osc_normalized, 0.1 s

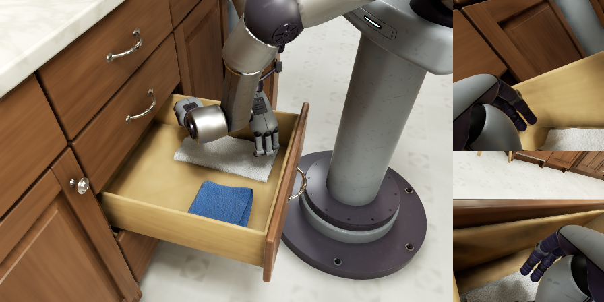R 331 20 444, -2 -14 -99, -9 99 -13, 35, tips 16 26 137, 25 77 138, 5 78 138, -14 77 133. L 499 -91 446, 5 -35 -93, -15 92 -36, 35, tips 17 -26 137, 25 -77 138, 6 -78 138, -14 -78 134. Camera 559 676 1097, -14 -70 -70, -97 23 -4

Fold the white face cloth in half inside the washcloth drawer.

[0.003, -0.002, 0.099, 0.033, -0.021, -0.091, 0.33, 0.000, 0.000, 0.000, 0.000, 0.000, 0.000, 0.000, 0.000, 0.000, 0.000, 0.000, 0.000, -0.004, 0.030, 0.092, 0.077, 0.011, 0.014, 0.33, 0.000, 0.000, 0.000, 0.000, 0.000, 0.000, 0.000, 0.000, 0.000, 0.000, 0.000, 0.000]
